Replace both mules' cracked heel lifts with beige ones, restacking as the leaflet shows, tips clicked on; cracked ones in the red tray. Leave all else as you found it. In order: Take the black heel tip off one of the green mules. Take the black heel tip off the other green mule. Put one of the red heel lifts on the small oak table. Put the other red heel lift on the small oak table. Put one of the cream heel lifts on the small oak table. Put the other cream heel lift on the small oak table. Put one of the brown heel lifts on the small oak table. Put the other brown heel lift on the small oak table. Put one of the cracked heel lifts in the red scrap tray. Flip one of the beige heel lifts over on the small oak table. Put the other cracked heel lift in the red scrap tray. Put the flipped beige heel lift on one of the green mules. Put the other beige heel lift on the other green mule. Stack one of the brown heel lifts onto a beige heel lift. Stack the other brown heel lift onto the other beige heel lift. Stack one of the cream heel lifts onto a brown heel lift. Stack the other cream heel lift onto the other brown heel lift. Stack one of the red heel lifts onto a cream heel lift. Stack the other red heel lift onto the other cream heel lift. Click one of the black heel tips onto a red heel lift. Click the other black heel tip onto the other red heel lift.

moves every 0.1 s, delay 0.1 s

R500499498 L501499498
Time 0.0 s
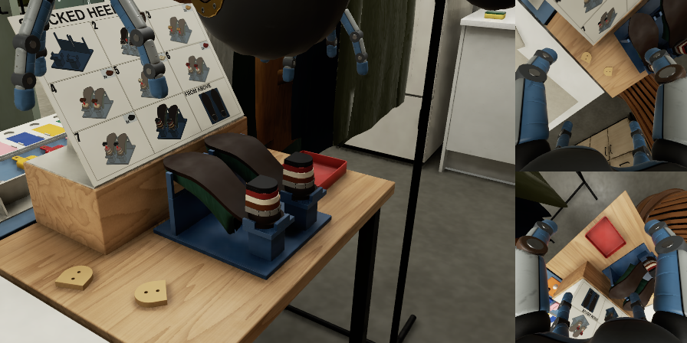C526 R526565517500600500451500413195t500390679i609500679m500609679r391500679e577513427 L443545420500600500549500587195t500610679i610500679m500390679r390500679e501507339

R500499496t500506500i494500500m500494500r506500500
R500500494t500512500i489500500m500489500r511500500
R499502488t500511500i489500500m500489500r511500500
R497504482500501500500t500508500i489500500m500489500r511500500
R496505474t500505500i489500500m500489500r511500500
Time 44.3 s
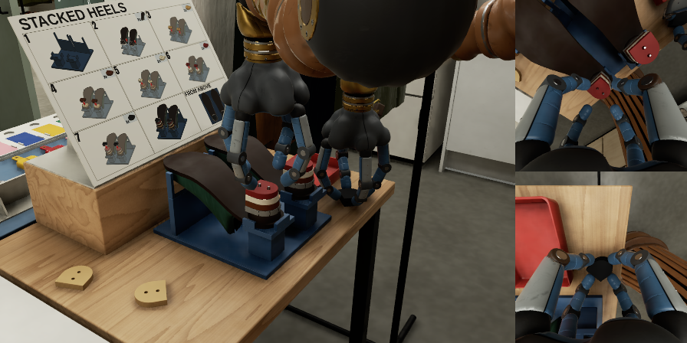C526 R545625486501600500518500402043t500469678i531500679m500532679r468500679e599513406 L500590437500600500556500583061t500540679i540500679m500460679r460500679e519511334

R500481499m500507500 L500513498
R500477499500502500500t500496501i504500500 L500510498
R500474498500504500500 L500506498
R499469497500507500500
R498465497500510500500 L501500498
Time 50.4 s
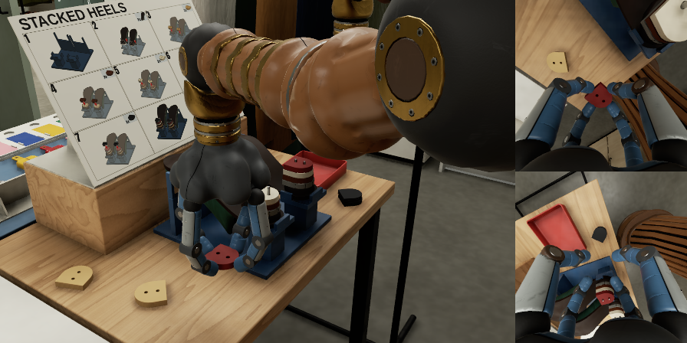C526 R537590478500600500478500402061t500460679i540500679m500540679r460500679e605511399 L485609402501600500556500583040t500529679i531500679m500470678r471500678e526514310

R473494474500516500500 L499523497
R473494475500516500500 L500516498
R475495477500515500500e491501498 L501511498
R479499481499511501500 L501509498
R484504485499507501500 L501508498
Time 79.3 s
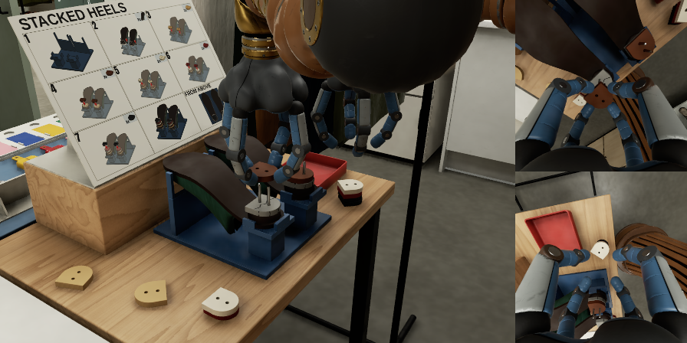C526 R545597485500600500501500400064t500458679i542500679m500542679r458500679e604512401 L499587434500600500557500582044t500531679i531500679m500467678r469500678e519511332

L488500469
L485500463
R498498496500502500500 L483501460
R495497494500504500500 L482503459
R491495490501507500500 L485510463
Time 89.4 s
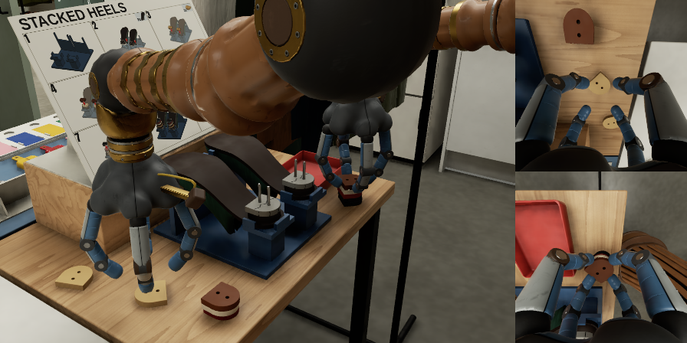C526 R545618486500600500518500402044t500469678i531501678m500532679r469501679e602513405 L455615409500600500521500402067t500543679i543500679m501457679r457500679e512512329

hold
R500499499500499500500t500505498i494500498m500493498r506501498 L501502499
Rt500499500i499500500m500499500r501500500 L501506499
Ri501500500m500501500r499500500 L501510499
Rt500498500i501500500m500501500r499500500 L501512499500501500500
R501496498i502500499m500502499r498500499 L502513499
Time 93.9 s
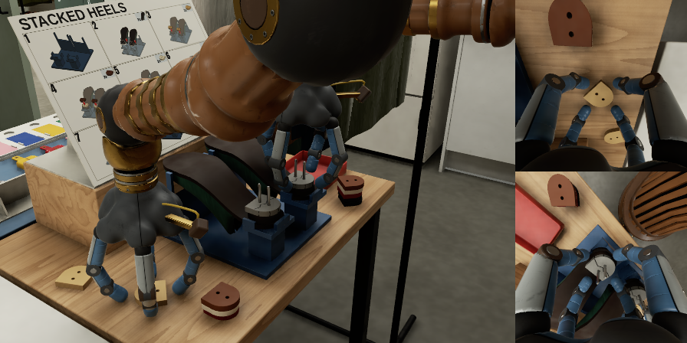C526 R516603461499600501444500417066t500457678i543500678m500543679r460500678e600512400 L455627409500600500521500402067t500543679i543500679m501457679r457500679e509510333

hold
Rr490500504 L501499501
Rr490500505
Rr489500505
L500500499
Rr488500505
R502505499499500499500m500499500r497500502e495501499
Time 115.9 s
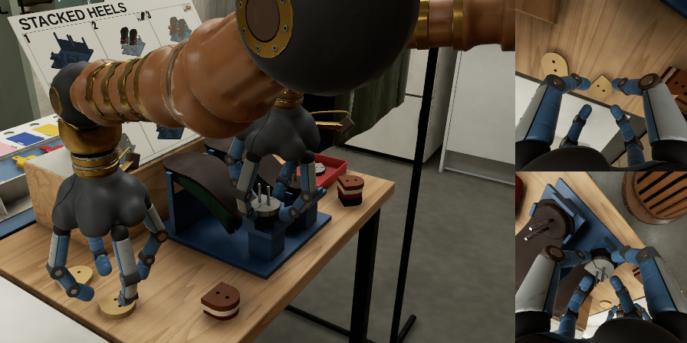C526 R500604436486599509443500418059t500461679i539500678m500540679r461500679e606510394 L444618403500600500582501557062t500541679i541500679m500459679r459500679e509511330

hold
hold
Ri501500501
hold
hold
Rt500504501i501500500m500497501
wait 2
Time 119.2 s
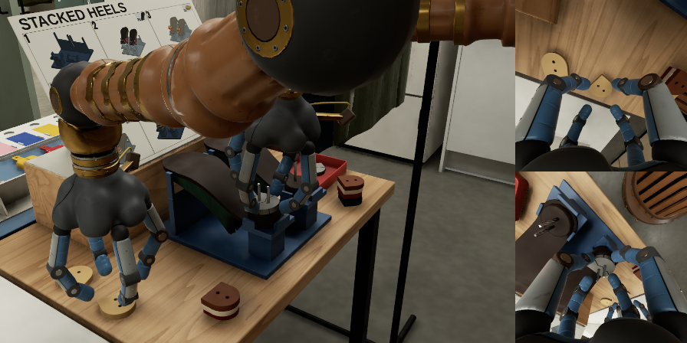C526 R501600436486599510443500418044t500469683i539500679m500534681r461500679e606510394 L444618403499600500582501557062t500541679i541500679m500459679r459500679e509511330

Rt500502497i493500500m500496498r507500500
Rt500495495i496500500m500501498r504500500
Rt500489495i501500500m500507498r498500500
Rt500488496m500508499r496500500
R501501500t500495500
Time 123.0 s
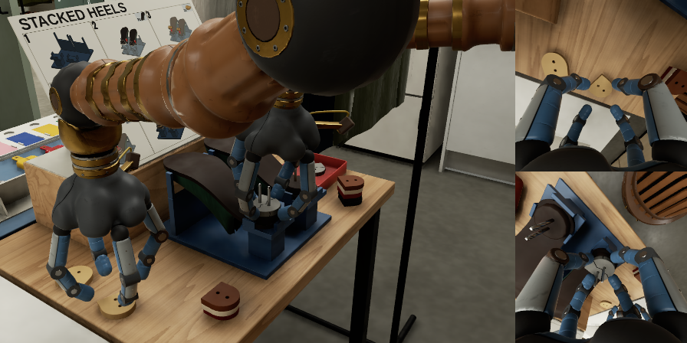C526 R500604436486599509443500418047t500468679i538500678m501534679r469500678e605511395 L444618403500600500582501557062t500541679i541500679m500459679r459500679e509511330

Rm499490496
Rr497500500
hold
hold
hold
R501498499
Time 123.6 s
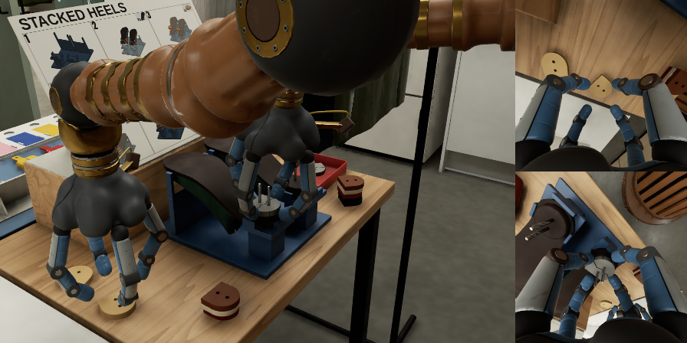C526 R500604436486599509443500418047t500468679i539500678m501534679r465500678e606511395 L444618403500600500582501557062t500541679i541500679m500459679r459500679e509511330

R501495499
R501494499
R501494499
R501494499
R500493499
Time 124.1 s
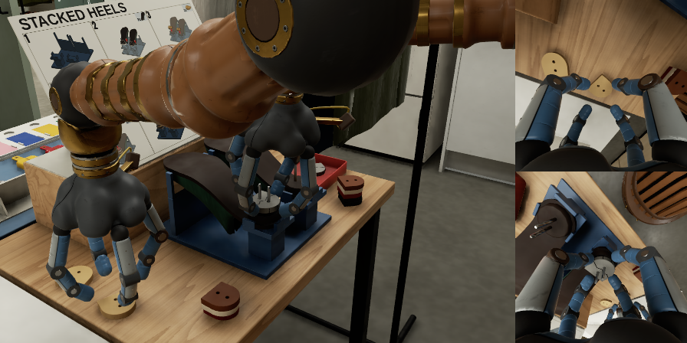C526 R500602436486599509443500418047t500468679i539500678m500534679r465500678e606510394 L444618403500600500582501557062t500541679i541500679m500459679r459500679e509511330

R500491499
R501489499
R501488499
R501488500
R501489499
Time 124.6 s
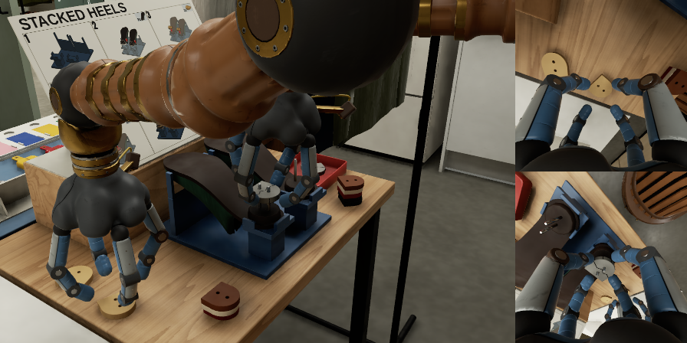C526 R500597436486599509443500418047t500468679i539500678m500534679r465500678e607510394 L444618403500600500582501557062t500541679i541500679m500459679r459500679e509511330

R500489499
R500489499
R501489499
R501489500
R501489500
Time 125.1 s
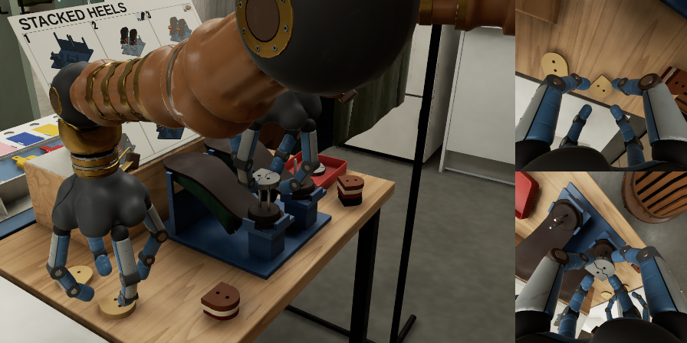C526 R501591436486599509443500418047t500468679i539500678m500535679r465500678e608510393 L444618403500600500582501557062t500541679i541500679m500459679r459500679e509511330

R502490501
R503492503500499500500
R506494509500496500500
R509496516499493499500
R514498524498491499500
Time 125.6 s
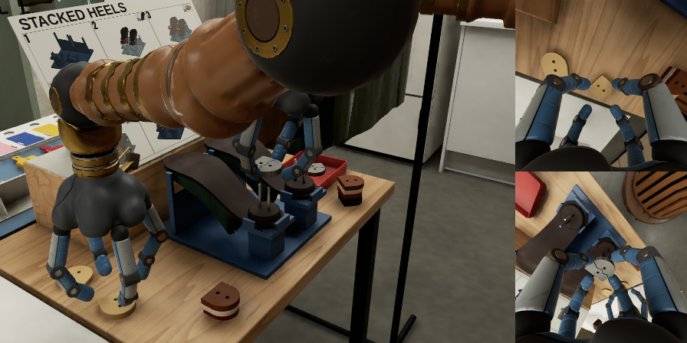C526 R502586438486599509446500416047t500468679i539500678m500535679r465500678e609510393 L444618403500600500582501557062t500541679i541500679m500459679r459500679e509511330

R517499532498489499500
R519499536499488499500
R520499538499487499500
R521499538498486499500e491503508
R521499538498486499500
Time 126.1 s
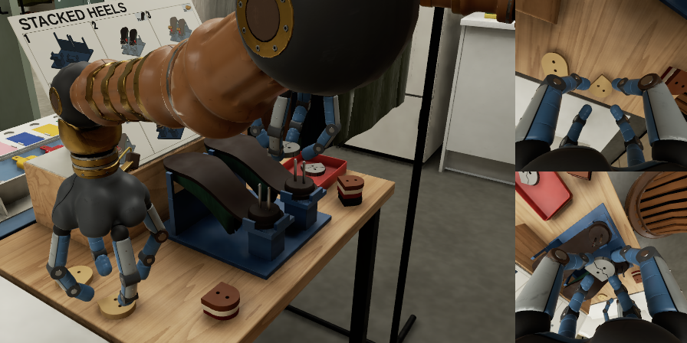C526 R512586458486599502468497405047t500468679i539500678m500535679r465500678e606511398 L444618403500600500582501557062t500541679i541500679m500459679r459500679e509511330

R519501538499486499500
R517503538499486499500
R514507537499488499500
R510511535499489499500
R506515533499489499500
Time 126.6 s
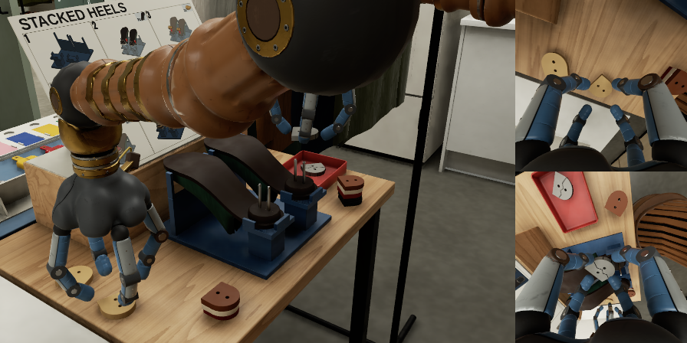C526 R520588478488599496491494401047t500468678i539500678m500535679r465500678e600513404 L444618403499600500582501557062t500541679i541500679m500459679r459500679e509511330

R503517532499489499500
R502518532499489499500
R502518532500489499500
R502519529500489499500
R502521524500491499500
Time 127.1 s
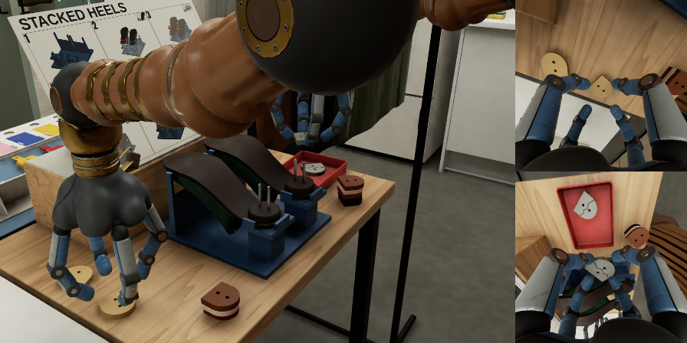C526 R522598496491599490513491401047t500468678i539500678m500535679r465500678e586514417 L444618403499600500582501557062t500541679i541500679m500459679r459500679e509511330

R501523516500495499500
R500524509
R499525503502500500500
R499524500
R500519499
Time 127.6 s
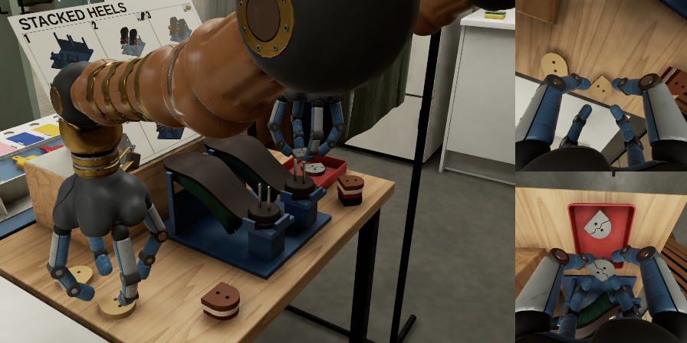C526 R522612505493599488522489403047t500469678i539500678m500535679r465500678e577513426 L444618403499600500582501557062t500541679i541500679m500459679r459500679e509511330

R500514500
R500511499
R500510498
R501508499
R501505499
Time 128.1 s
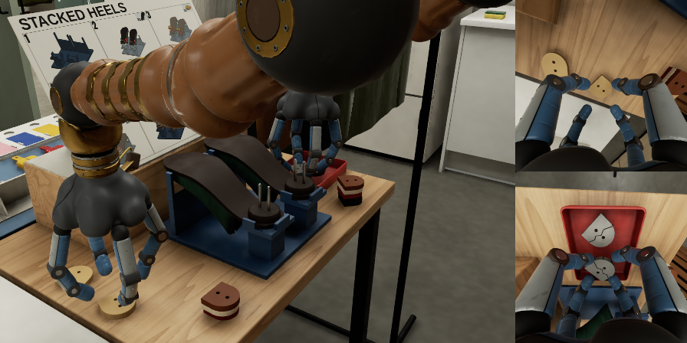C526 R522621505493599488522490403046t500469678i539500678m500535679r465500678e574513429 L444618403499600500582501557062t500541679i541500679m500459679r459500679e509511330

R500502498
R500500498
hold
hold
Rt500504498i499500500m500495498r498500500 L501502498t500499499i498500499m500502499r502500499
Rt500499500i500499500m500499500r500499500 L501505498t500495499i493500498m500506498r507500498
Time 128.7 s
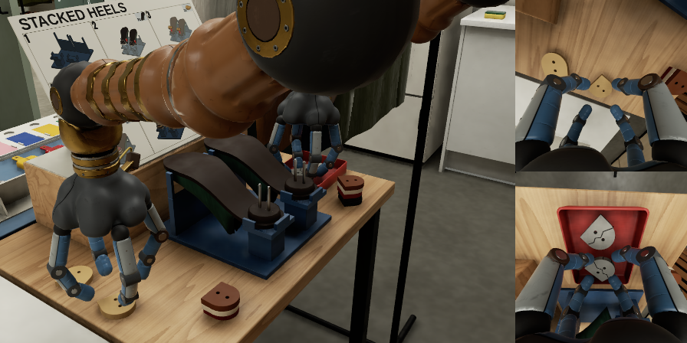C526 R522623505493599489522491403046t500469678i539500678m500535679r465500678e574512429 L444618403499600500582501557062t500541679i541500679m500459679r459500679e509511330

Ri501500500m500501500r499500500 L501509498t500499500i498500500m500501500r501500500
Rt500499500i503500500m500501500r499500500 L501512498t500497499i495500499m500504499r505500499
Rt500498500i503500500m500502500r497500500 L501511498t500501501i502500501m500499501r499500501
Rt500497500i504500500m500503500r497500500 L501508498t500499500i498500500m500502500r502500500
R501496499t500497500i501500500r499500500 L501507498t500501501i502500501m500498501r498500501
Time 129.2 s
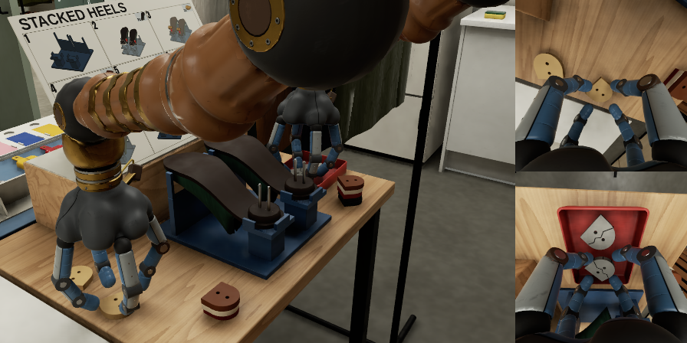C526 R522623505493599489522491403051t500466679i541500678m500537680r463500678e574512429 L445623403500600499582501557054t500537678i536500678m500463678r464500678e508510331

R501492499t500496500i499500500m500502499r499500500 L500506498m500499501
R500488498i497500500 L500505499
R500484499i497500500 L500503500
R501482499 L501502499
R502481499501500499500 L501502498
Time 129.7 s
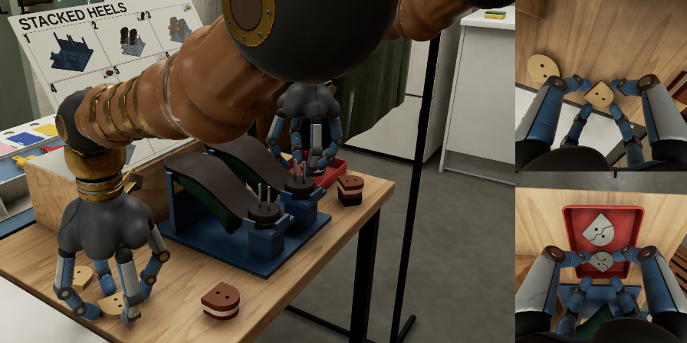C526 R522618505493599489522491403058t500461679i541500678m500539679r461500678e575513427 L444627403500600500582501557057t500538679i538500679m500462679r462500679e507510333

R502477498504501497500 L501502498
R502473498506502496500 L501503498
R503474498505502496500 L501505498i501500500
R502478498504501497500
R501485499503501498500 L501506498
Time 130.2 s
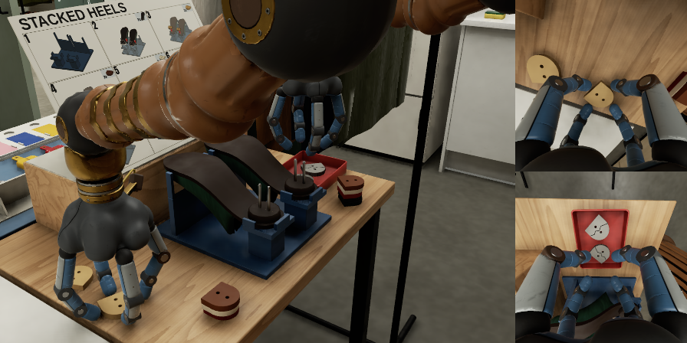C526 R523605505497600497519497402059t500461679i540500678m500540679r461500678e580514422 L445627403500600500582500557057t500538679i538500679m500462679r462500679e506510333

R501490500502501498500
hold
R500498499
Lt500501501i502500501r499501501
hold
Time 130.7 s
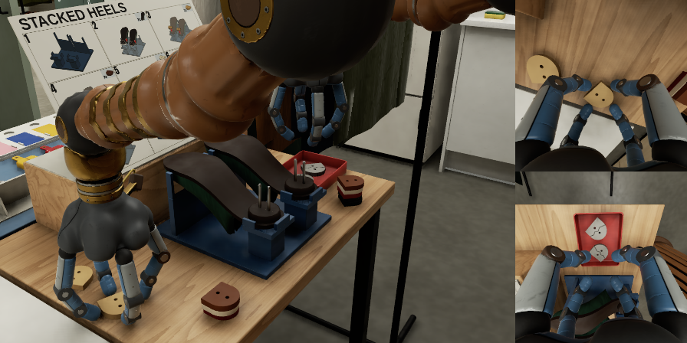C526 R524600506500600500518500402059t500461679i540500678m500540679r461500678e582514420 L445627403500600500582500557057t500538679i538500678m500462679r462500679e506509334

hold
Lt500496500i496500500m500505500r504500500
Lr505500500
Lt500495500i495500500m500505500
L501506497t500495500i495500500m500505500r505500500
Li496500500m500501500r505500500
Lt500501500i495500500r500501500
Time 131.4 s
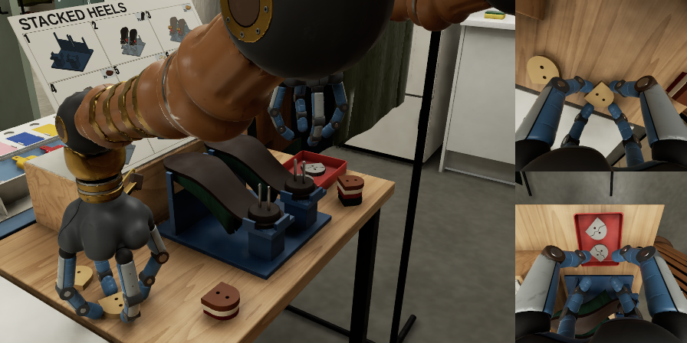C526 R524600506500600500518500402059t500461679i540500678m500540679r461500678e582514420 L445627403500600500582500557050t500534679i533500679m500465679r466500679e506509334

Lt500497499i497500499m500504499r503500499
Lt500494498i493500497m500509497r509500497
Lt500490496i488500494m501514494r514500494
Lt500490496i487500494r514500494
hold
Lm500513495
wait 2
Lt500492497i491500496m500510496r510501496
Lt500494498i492500497m500509497r508501497
Lt500495498i494500497m500507497r507501497
L501505496i495500498m500506498r506501498
L501503496
L501501496t500496499i495500499m500505499r505500499
L501498496i496500499
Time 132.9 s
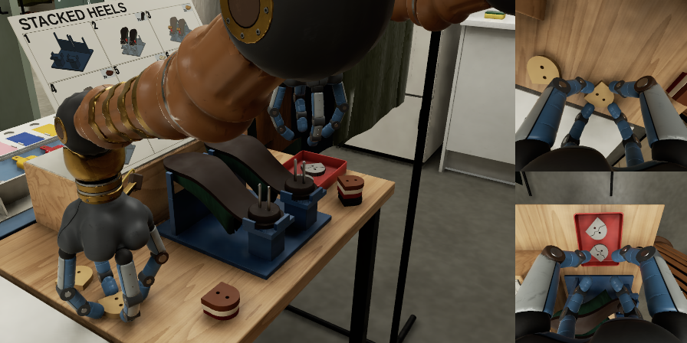C526 R524600506500600500518500402059t500461679i540500678m500540679r461500678e582514420 L445627403500600500582500557047t500534678i531500678m500467678r467500678e506510333

L501495497r505500499
L501490499i495500498m500505498
L501486499
L501487499r505500498
L501492498
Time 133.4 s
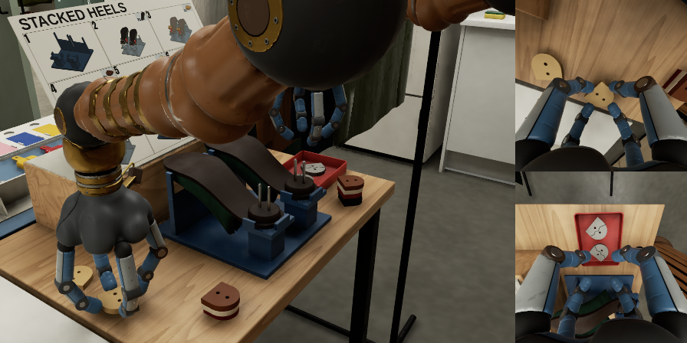C526 R523600506500600500518500402059t500461679i540500678m500540679r461500678e582514420 L445623403499600500582501557048t500534679i532500679m500466679r467500679e508510331

L500496499t500496499i496500498
hold
hold
hold
hold
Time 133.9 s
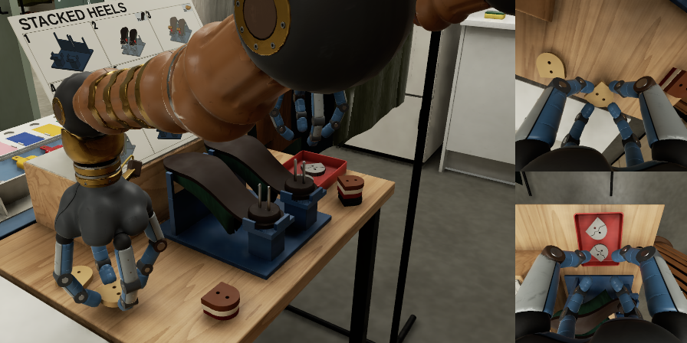C526 R523600506500600500518500402059t500461679i540500678m500540679r461500678e582514420 L445621403499600500582501557048t500534679i532500678m500466679r467500679e509511330

hold
L501500497
hold
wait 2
L502496500
L504492500500499500500
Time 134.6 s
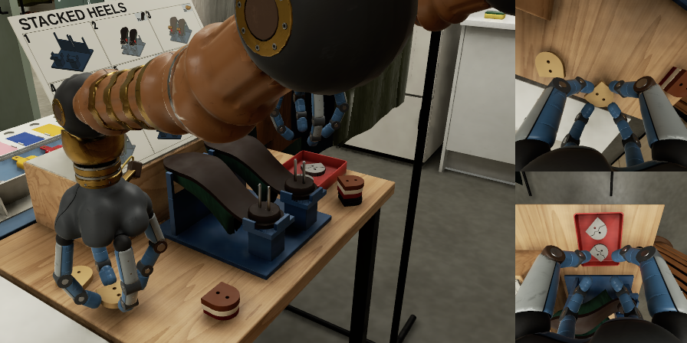C526 R524600506500600500518500402059t500461679i540500678m500540679r461500678e582514420 L445621402499600500582501557048t500534679i532500678m500466679r467500679e509511330

L507487501500498500500
L511482502500497500500
L515476503500496500500
L518472504500495500500
L524470508500494499500
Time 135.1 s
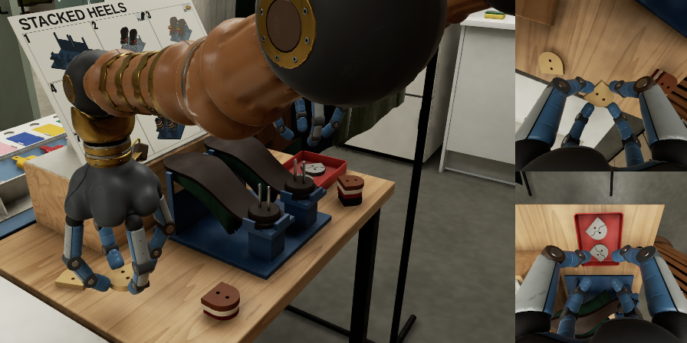C526 R524600506500600500518500402059t500461679i540500678m500540679r461500678e582514420 L450613404499600500579501561048t500534679i532500678m500466679r467500679e513512326

L530471510500493499500
L534473514500492500500
L538476515500493500500
L539477517500493499500
L540479517500493499500
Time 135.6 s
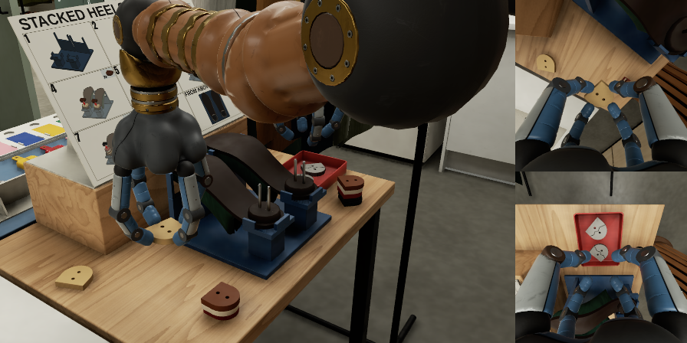C526 R524600506500600500518500402059t500461679i540500678m500540679r461500678e582514420 L466597411499600500571501571048t500534679i532500678m500466679r467500679e519513321

L539480518500493499500
L538481519500494499500
L534485521500495499500i497499499r505501498
L530491522500495499500
L527496523500496500500
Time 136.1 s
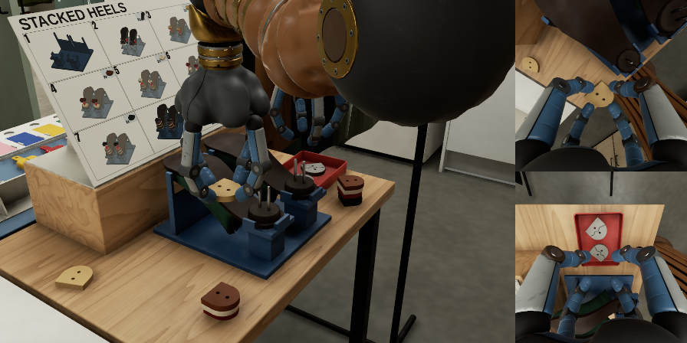C526 R524600506500600500518500402059t500461679i540500678m500540679r461500678e582514420 L487587422499600500561500579048t500534679i532500678m500466679r467500679e521513323

L524499524500498500500
L520501520500498499500
L515503515
L510507509
L505510504
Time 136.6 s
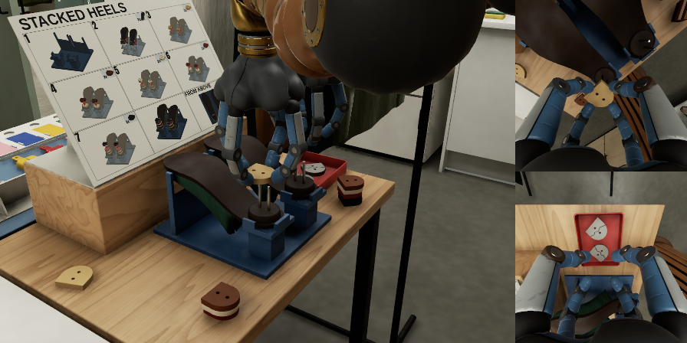C526 R524600506500600500518500402059t500461679i540500678m500540679r461500678e582514420 L499587434500600499557501582048t500534679i532500679m500466679r467500679e519511332

L503509502
L502506501
L501503500
hold
Li496501499r504500498
